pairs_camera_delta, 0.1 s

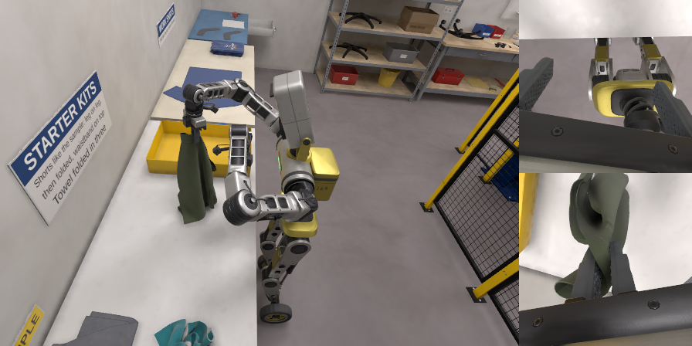R -271 -146 1218, -11 73 68, 59 60 -54, 12. L -72 18 1123, -1 74 67, 23 -65 72, 107. Base. Camera 2010, 11 -72 -68

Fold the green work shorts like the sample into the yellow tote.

R: position x=+0 y=+0 z=+0 grip=-5 | L: position x=+0 y=+0 z=+0 | base forward=+0 left=+0 turn_left=+0.0
